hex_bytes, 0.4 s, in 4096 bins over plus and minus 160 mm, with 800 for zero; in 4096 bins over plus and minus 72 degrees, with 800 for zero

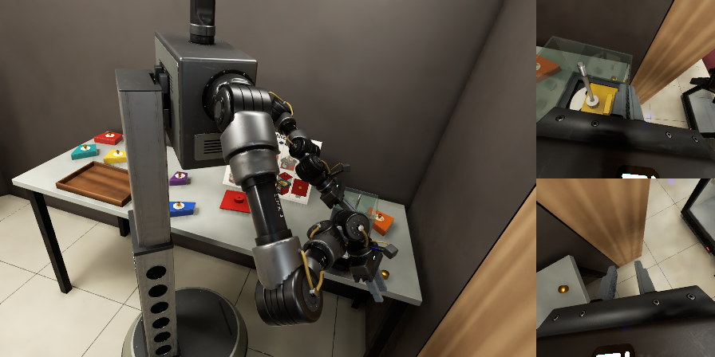R 384 650 542, 53 78 -33, -53 0 -85, 32. L 359 591 805, 78 55 -30, -34 -2 -94, 3. Base. Camera 841, 7 52 85, 99 -13 0

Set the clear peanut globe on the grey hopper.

800800800800800800B657B382B8638157D681EFFE800800800
